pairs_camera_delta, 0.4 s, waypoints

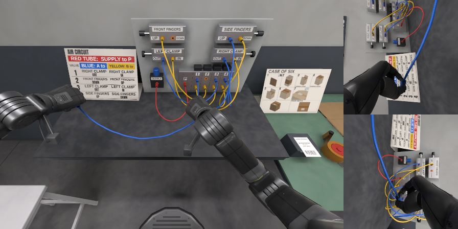R 119 -2 560, 50 10 86, -67 -59 45, 3, tips 14 33 125, 16 58 126, 7 45 63, -10 43 55, -22 42 51. L -375 -40 557, -44 6 89, -74 53 -41, 2, tips 15 -35 124, 16 -59 126, 6 -45 62, -10 -43 56, -22 -42 51. Base. Head 0 48. Camera 619, 0 -67 -74

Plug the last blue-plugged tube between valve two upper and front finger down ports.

R: position x=+1 y=+0 z=+1 grip=-3 thumb thumb_x=+2 thumb_y=+14 thumb_z=-4 index index_x=+2 index_y=-14 index_z=-5 middle middle_x=+0 middle_y=+0 middle_z=+1 ring ring_x=+0 ring_y=+0 ring_z=+0 little little_x=+0 little_y=+0 little_z=+0 | L: position x=+0 y=+0 z=+0 grip=-2 thumb thumb_x=+2 thumb_y=-13 thumb_z=-4 index index_x=+2 index_y=+14 index_z=-5 middle middle_x=+0 middle_y=+0 middle_z=+0 ring ring_x=+0 ring_y=+0 ring_z=+0 little little_x=+0 little_y=+0 little_z=+0
